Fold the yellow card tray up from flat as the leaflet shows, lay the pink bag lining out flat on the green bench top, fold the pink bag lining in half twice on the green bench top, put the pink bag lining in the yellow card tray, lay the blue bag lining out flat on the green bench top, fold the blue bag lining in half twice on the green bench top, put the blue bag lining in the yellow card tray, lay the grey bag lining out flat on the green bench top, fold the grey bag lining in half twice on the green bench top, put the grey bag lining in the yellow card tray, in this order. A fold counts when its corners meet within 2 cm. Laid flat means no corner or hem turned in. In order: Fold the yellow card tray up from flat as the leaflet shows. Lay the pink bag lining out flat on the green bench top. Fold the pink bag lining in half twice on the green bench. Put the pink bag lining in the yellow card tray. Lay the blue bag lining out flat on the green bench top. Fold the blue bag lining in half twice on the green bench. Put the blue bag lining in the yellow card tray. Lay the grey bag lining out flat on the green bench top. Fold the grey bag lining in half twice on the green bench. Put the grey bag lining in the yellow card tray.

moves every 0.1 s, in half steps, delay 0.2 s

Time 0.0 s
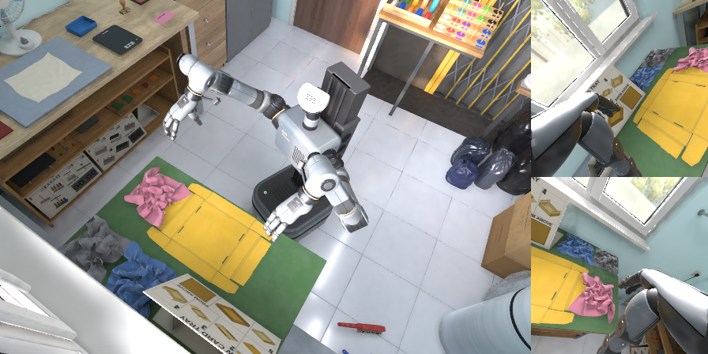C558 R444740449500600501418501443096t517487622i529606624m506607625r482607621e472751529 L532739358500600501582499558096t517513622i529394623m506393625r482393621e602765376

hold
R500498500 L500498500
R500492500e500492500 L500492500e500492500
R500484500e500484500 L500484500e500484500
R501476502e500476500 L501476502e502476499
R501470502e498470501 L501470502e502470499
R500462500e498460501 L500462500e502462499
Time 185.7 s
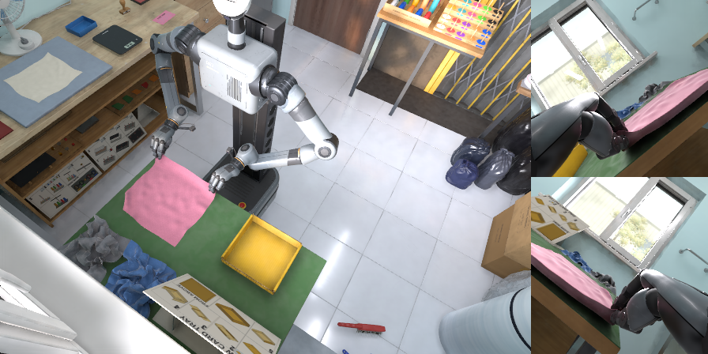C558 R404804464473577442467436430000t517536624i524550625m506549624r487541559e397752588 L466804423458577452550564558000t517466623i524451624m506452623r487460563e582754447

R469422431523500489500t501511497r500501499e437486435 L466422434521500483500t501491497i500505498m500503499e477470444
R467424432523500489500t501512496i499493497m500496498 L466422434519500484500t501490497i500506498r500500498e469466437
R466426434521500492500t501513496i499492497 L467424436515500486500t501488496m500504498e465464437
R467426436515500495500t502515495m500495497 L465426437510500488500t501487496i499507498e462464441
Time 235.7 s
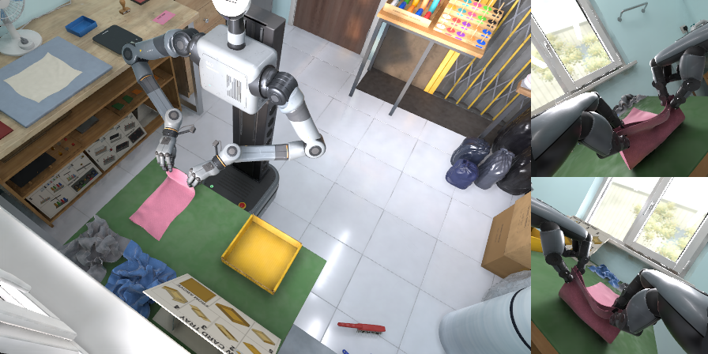C558 R420796441506586450471453416000t517533624i524549624m506547624r486543556e374741556 L443796425451586484564547560000t517468624i524452624m506453624r487459561e571768454

R465468450521508474500t502522492i499490496m500491495 L468466449533492491500t501481494r500500499
R464472449521510474500t502523492 L469472446533492491500t501480494i499508497m500507497r500500498
R463476447521512474500e484456445 L467476445533490491500t501479493m500507496
R462478445521512474500e486452444 L466476443531490491500t502478492i499509496m500508495r500499498
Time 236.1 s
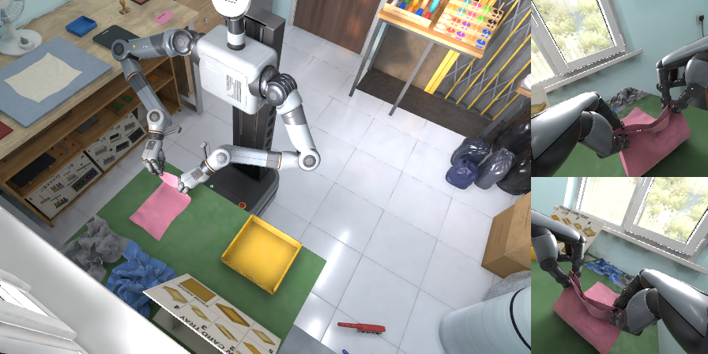C558 R413789431521591464461474412000t517533624i524549624m506547624r486543556e369732546 L436789415458591504564527572000t517468624i524453624m506453624r487458560e561763436

R463480447521510474500 L466476443531490491500t502477492i499510496
R464480449521510474500i499489495 L467478445531490491500m500508495r500499499
R474484461515508481500 L476484460524492495500i499511495r500500499
R489490481507504492500 L489492483r500500499
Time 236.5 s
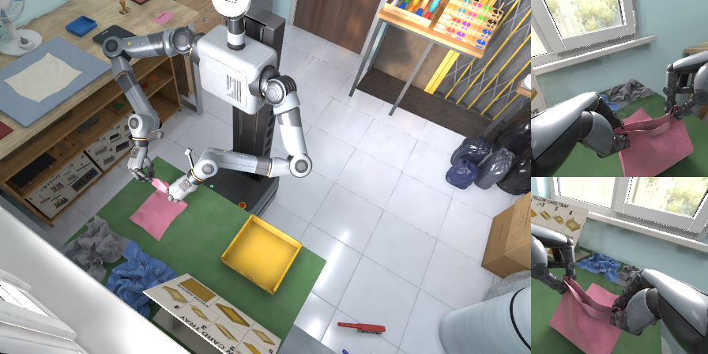C558 R405784419536590476451496413000t517533624i524549624m506547624r486543556e367722534 L429785403463590523559504580000t517467624i524451624m506454624r487457558e549758425

Rt502520494i499490496m500492496 Lt501480493i499509496m500507496
Rt501514496i499493497m500495497 Lt500486496i499507498m500505498
Rt501511497i499493498m500496498 Lt500488497i500506498m500504498
hold
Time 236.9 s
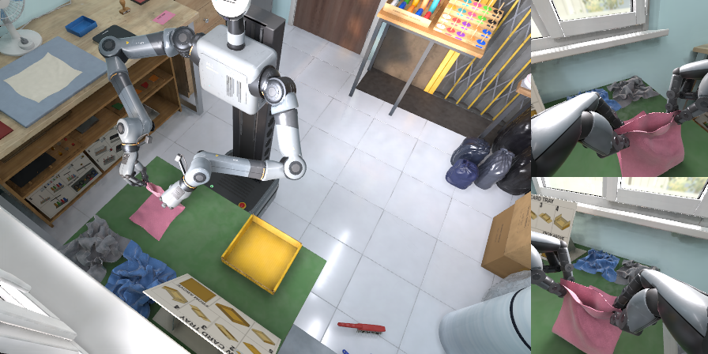C558 R403783416541589480449504414000t517534624i524550625m506547624r486543556e366720532 L427783400464589529557497582000t517467624i524451624m506453624r486457557e547757424

hold
R500500500t501512497 L499502498
R500500500
hold
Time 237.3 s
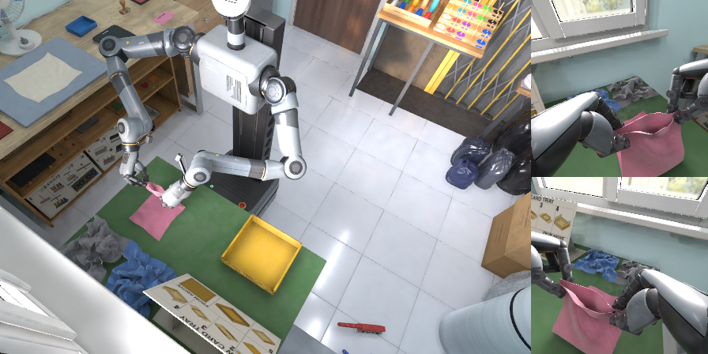C558 R403783416541589479449504414000t517533624i524549624m506547625r486543556e366720532 L427783400464589529557497582000t517467625i524452624m506453625r486457557e547757424

hold
hold
hold
hold
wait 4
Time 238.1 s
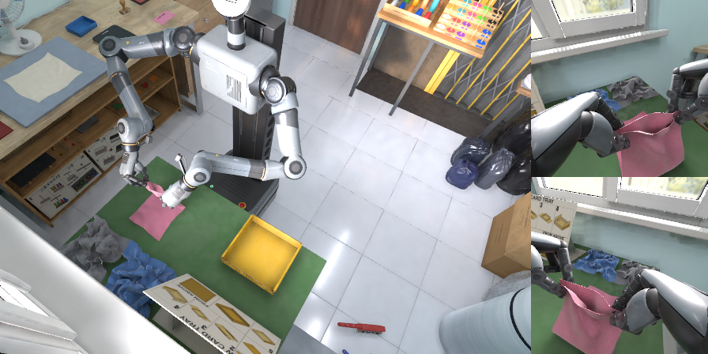C558 R403783416541589479449503414000t517533624i524548624m506548625r486543556e366720532 L427783399464589529557497582000t517467625i524451624m506452625r486457557e546757424

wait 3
R489526483514500491500 L492526470513500489500
R479554466526502485500 L485552443524500481500
R471568454531502482500t501514496m500495497 L477566429530500479500t501486496
R470572452531500482500t502516495i499493497m500494497 L475572430530500479500t501484495i499507497m500506497
R469574450530500483500t502518494i499492497m500493496 L472574438528500480500t501482494i499508497m500507496
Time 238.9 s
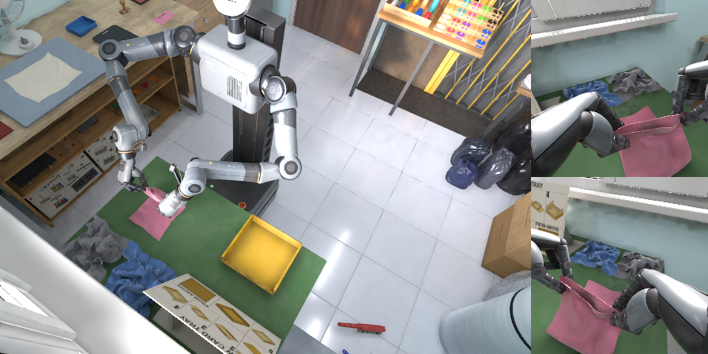C558 R400792410549587493450521416000t517533624i524548624m506547625r486543556e368721521 L424793391474587542556479580000t517467625i524451624m506452625r486457557e537754420

R469576455528500484500t502520494i499491497m500492496 L471576445524498481500t501480493i499510496m500508495
R474566464517500489500t502522492i499490496m500492495 L477564458514498489500t501479492i499511495m500509495
R481550474507500496500t502524491i499489495m500491494e535528454 L485550469t502477492i499512495m500509495
R488526490m500491495e516510479 L495526485
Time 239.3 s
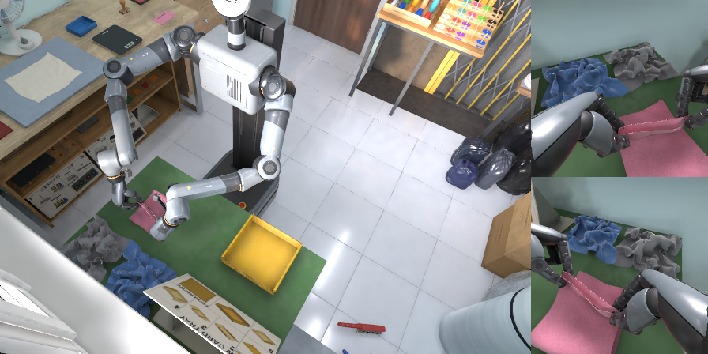C558 R394807401559581509454542422000t517534624i524549625m506547624r486543556e378727502 L418808380484581557552458574000t517467624i524451625m506453624r486457557e517750418

R496508500t502523492
L502498499
L501500497500500500500
hold
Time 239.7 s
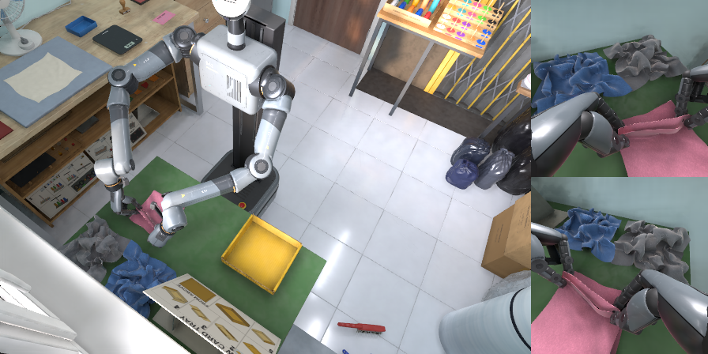C558 R393811399558581509454542422000t517534624i524550625m506547625r486543556e380729499 L418811378484581557552458574000t518466624i524451625m506453624r486457557e514750419

hold
L504498498
hold
hold
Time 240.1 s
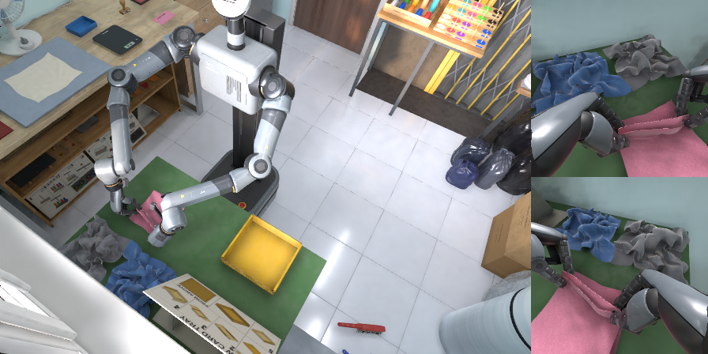C558 R393811399558581509454542422000t517534624i524550625m506547625r486543556e380729499 L417811378485580557552457574000t518466624i524451625m506453624r486457557e513750419

R496498502495502503500t502522492i499488495 L500496496495498503500
R494494496490500507500t501515495i500495498m500498497r500499502 L498492492487498506500t501484494i500505498m500502497r500501502
R483488479483500511500t500502498i501508501m500511500r500498506 L490488480483500511500t500497498i501492501m500490500r500502506
R473482462478500515500t500493499i501516501m500516499r500498506 L484482468478500515500t499506499i501485500m500480501r500501507
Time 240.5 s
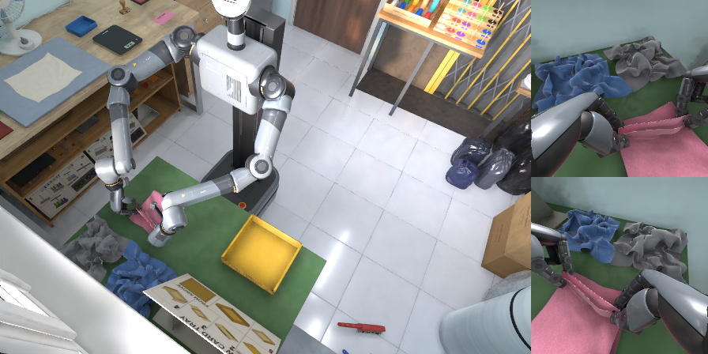C558 R392810398556583505452537420000t517534624i524550625m506548624r487542557e379728501 L417810377482583553553463576000t518466624i524450625m506452624r487458558e515751419

R479472470477500520500t500490500i502517500m500519500r500499505 L488468475471500514500t499509500i502483501m500481501r500500507e524500495
R493458490477498527500i501514499r500500506 L495458494467502509500i501485500m500487500r500501505e545504496
R503450512478496528500i501506499m500506501r500500505 L506452513466504508500i501493499m500496499r500501503e555508498
R509454527478494528500t500499500i500501499 L516454523465504506500t500501500i500499499
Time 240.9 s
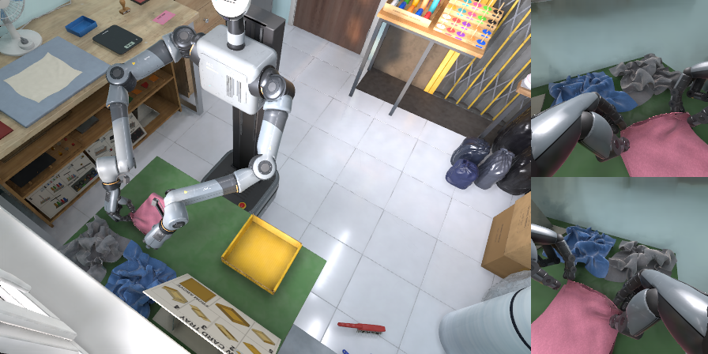C558 R388803393541591491449515415025t517526624i525568625m506568624r487541565e377726503 L414804372475590534556485581025t517473624i525432625m506432625r487459566e520751418

R508466554483488528500i500499500 L533466540467506501500m500501500
R507478579489484528500 L549480559471508496500
R507486597493482528500 L560486569472508493500
R511488604493480528500e476482592 L566488572471510492500
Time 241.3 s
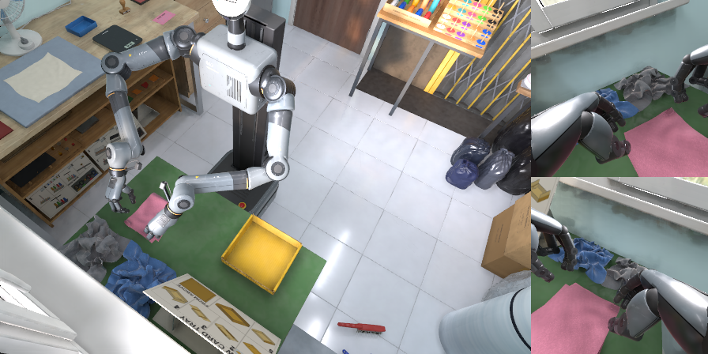C558 R389797403525596484454497411026t517526623i525568624m506568625r487541567e370724518 L421798379475596516560502580025t517474624i525432625m506432624r487460567e534754420

R511488606493478528500 L569490573473510491500
R510490607496478529500 L569492573473510491500e573500522
R508490607496478529500 L567492574472508489500e570496524
R506492599495480527500 L563492570475508490500e561496524
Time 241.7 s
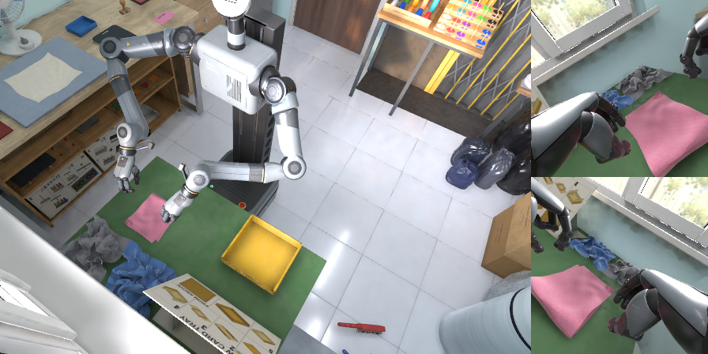C558 R390795425506598482470484406026t517526623i525568625m506568625r487541567e366720538 L435795394481598496565515574025t517474624i525433625m506433624r487460567e551756424

R505496564497488517500 L540496545486506494500e538496515
R502500523 L514500515
R500502500502498499500 L502504499
hold
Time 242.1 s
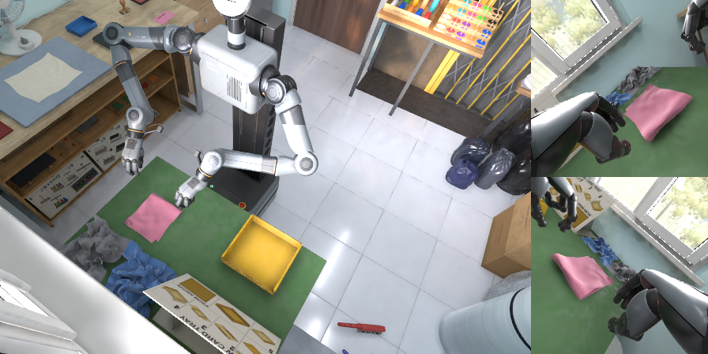C558 R391793439495598479481478404026t517526623i525568625m506568625r487541567e367717550 L444793403485598485569521569025t517474624i525433625m506433624r487460567e559755428

hold
hold
hold
R499500503 L501498502
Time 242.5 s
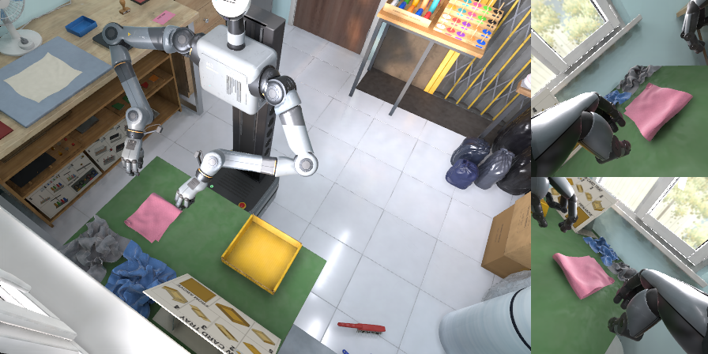C558 R391793438496598479482479404026t517526623i525568625m506568625r487541567e366717550 L444794403485598486569521569025t517474624i525433625m506433624r487460567e559755428

R499500503
hold
hold
R496506455498500501500t500497500i500503500m500503500 L470506475498504501500t500503500i500497500m500497500
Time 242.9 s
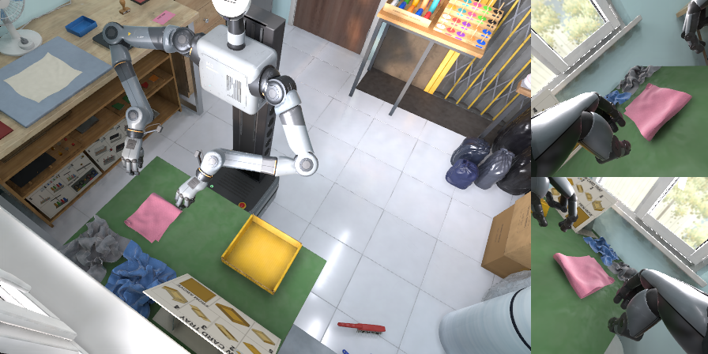C558 R391793439496598480482479404026t517526623i525568625m506568625r487541567e367717550 L444793403485598486569521569025t517474624i525433625m506433624r487460567e559755428

R489514410496500502500 L438514446496508502500
R486518384496498500500 L424518430497510504500t500503500m500497500
R486516384496498500500 L424518430497510504500
R490512389494498501500e516530410 L426514434496510506500e433496477
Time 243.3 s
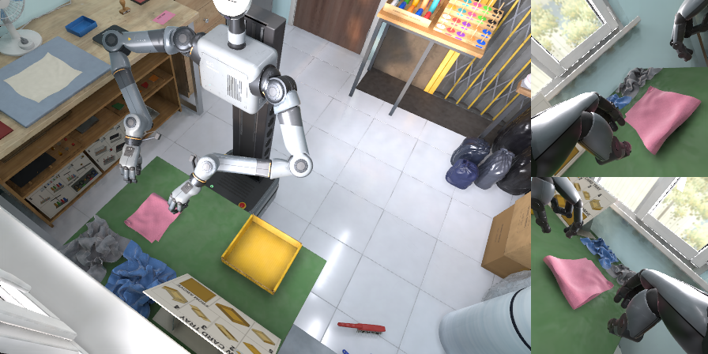C558 R389796424496597478482478404031t517523624i526570625m506571625r487541567e366723538 L434796394484597485572522566030t517476624i526430625m506430624r487460567e550756424

R490512393492498502500e522528409 L426510436495510507500e430492480
R490512392 L426512436495510504500e428490484
R489514390494500501500 L426514434495510504500e422490487
R488516388492500502500 L426516434496510506500e420488490
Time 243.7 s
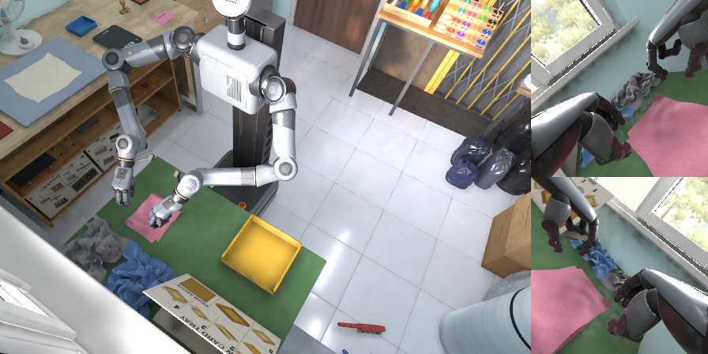C558 R387799400496597475484474405031t517523624i526571625m506571625r487541567e371729518 L418799380480597484576526559031t517477624i526430625m506429624r487460567e535755420

R488518393492498502500 L428518435496510506500
R490526411 L441526447495508504500
R494540436496500502500 L457540463497506504500
R497552466 L477550480
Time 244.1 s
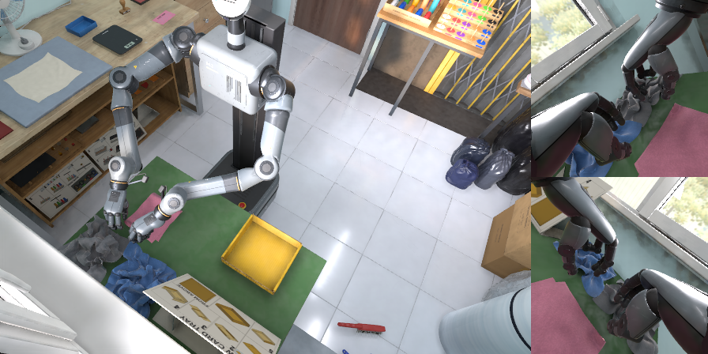C558 R384804378496596471485471406031t517523624i526571625m506571625r487541567e382735500 L403804367476596483579529553031t517477624i526430625m506429624r487460567e517752419

R499554489 L494552492
R507536505 L508534503
R513512509 L515512508
R517508512 L520506508
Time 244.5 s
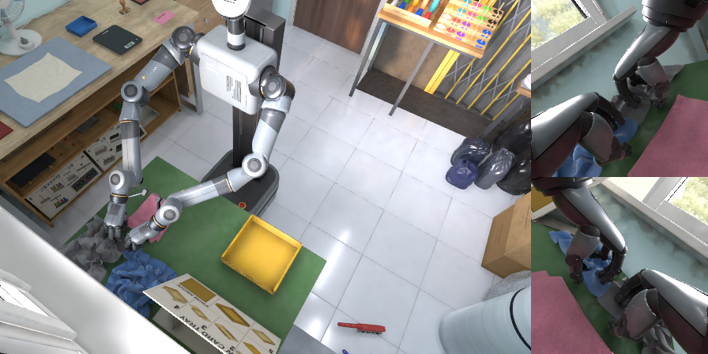C558 R384812374495595470485470406029t516526623i526571625m506571625r487541567e390742495 L400813365474595483580530552031t517477623i526430625m506429624r487460567e511754422

R519508511t501494501 L519504506
R519508511 L519504506t500503500
R520506510t501492502 L520504508t500504501
R521506512t501491502 L520504508
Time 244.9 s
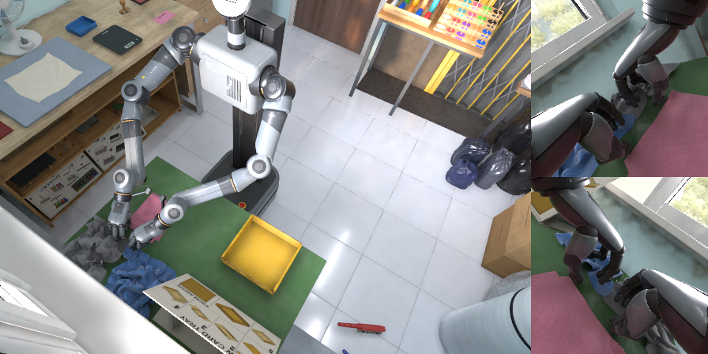C558 R387813376495595470485469406027t516528622i526571625m506571625r487541567e388744498 L404813367474595483580531552028t517474623i526430625m506429624r487460567e516756422

R517500512t501491502 L519498506t500505501
R508470507t501491502 L512464501
R499436507t501491501e462448509 L506430499e527468473
R497432535502500499500t500499500 L519430520499496498500t500499500e540476478
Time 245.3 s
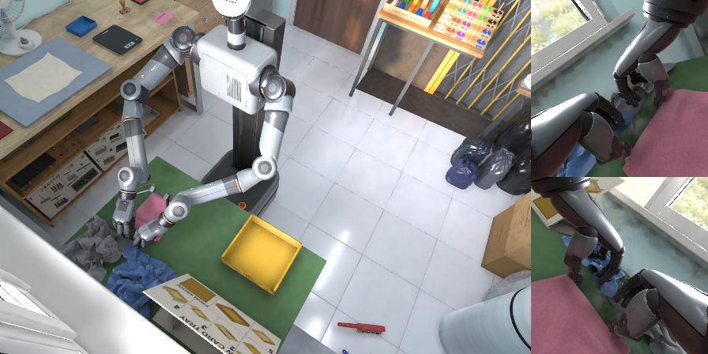C558 R391810378495595470485469406034t517521624i526571625m506571625r487541567e386743500 L408811368474595483580531552032t517478624i526430625m506429624r487460567e521756421

R499456572t500504499 L541458542501492497500
R501474593504502500500t499505499 L553476554503492496500
R501482598506502499500 L557482557505492496500
R502488595 L557488557505490496500
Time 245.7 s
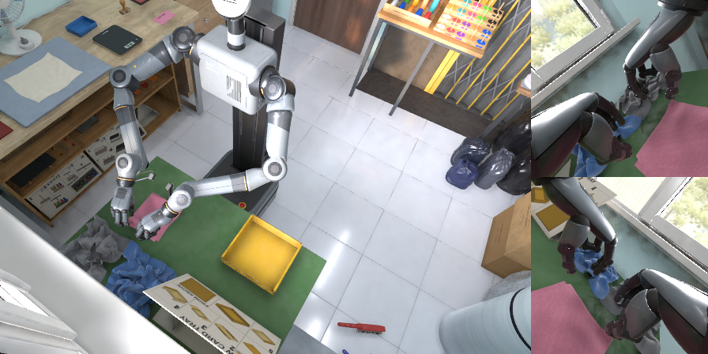C558 R390800390495596471484471406033t517521624i526571625m506571625r487541567e375734511 L415800375476596483578529556032t517478624i526430625m506429624r487460567e532754419

R502488595505500497500t500501500 L556490555503490496500
R501488598506502499500e474466575 L558490556503492496500e555502513
R503488597506502499500 L558488556504492494500e554496511
R504488596506500499500 L560488555504490494500e552498515
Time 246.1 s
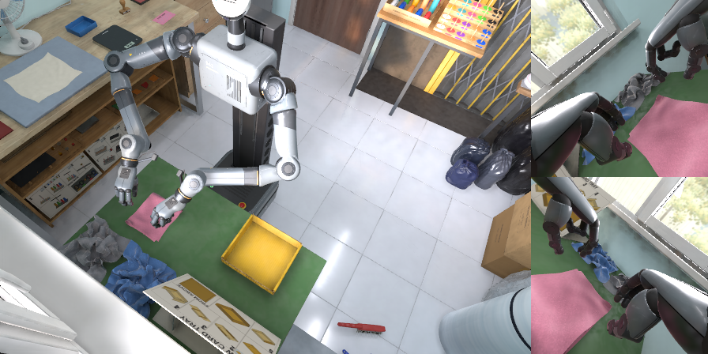C558 R390797411495597474483474405032t517522624i526571625m506571625r487541567e369729528 L427797387480596483574526561032t517478624i526430625m506429624r487460567e545756422

R503488594506500499500 L558488556505490496500e549500518
R500488596506502499500 L558490556505490496500e547500519
R502490590505502497500 L552490552503490496500e543498519
R503494556 L534494533
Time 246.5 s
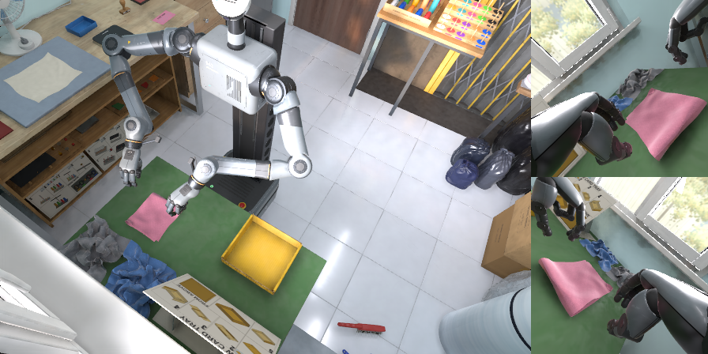C558 R391794434495598478481478404032t517523624i526571625m506571625r487541567e366721545 L441794400484598485570522568032t517478624i526430625m506429624r487460567e556756426

R501498520 L512500512
hold
hold
L500500500
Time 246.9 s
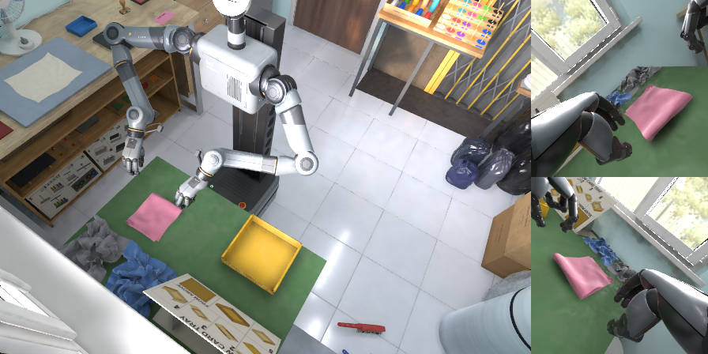C558 R391793439496598479481479404032t517523624i526571625m506571625r487541567e367718551 L444794403485598485569522569032t517478624i526430625m506429624r487460567e559755428

hold
R498502479 L485502487500502500500
R493510435498498501500 L455510462498506501500
R488516401496498502500 L433516444497510504500
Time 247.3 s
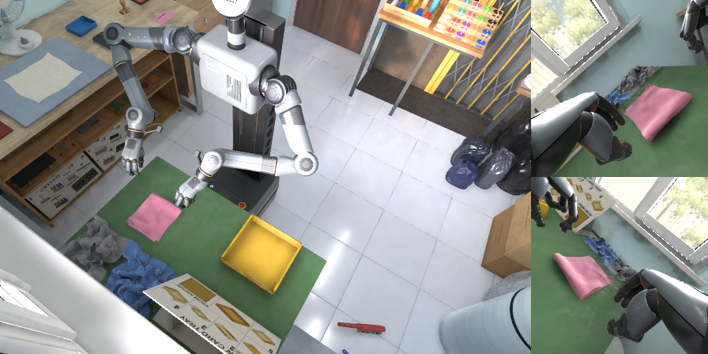C558 R391793437496598479481479404032t517523624i526571625m506571625r487541567e367719549 L443794402485598485569521569032t517478624i526430625m506429624r487460567e558755427

R484518390494498501500 L425518437497510504500
R486516393e512534414 L426516438497510504500
R489514396494498501500e517528412 L427512442496510506500
R489512396 L429512441496510506500
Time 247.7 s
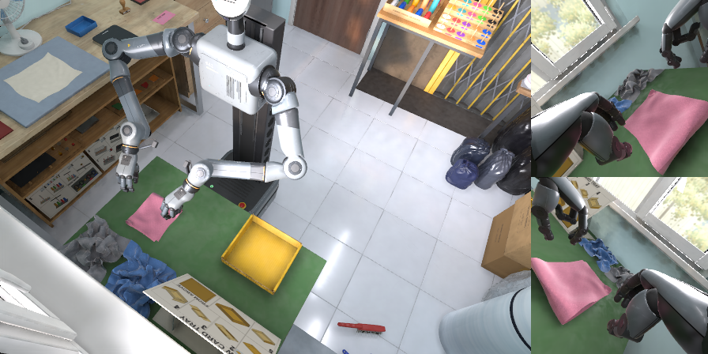C558 R388798412496597476483476404032t517523624i526571625m506571625r487541567e368727532 L426798388482597484574524562032t517478624i526430625m506429624r487460567e545756423

R486516393494500501500 L428516439496510506500
R485516392492498502500 L426516438495510504500
R487516395492498502500 L426516440495510504500e421480488
R490520407 L434520447498510505500e425482492
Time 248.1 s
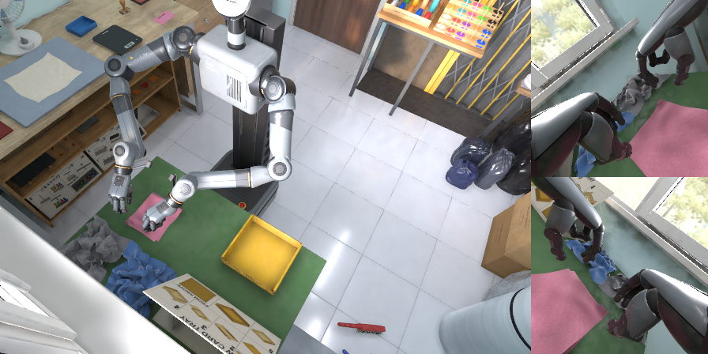C558 R385801392496596473484473405032t517523624i526571625m506571625r487541567e374733513 L412801377478596483577527557032t517478624i526430625m506429624r487460567e529755420

R493534426496500502500 L449532456498508505500e433492504
R494546452496500502500 L468546471
R495554480 L488552488
R502546504 L502544504498500501500
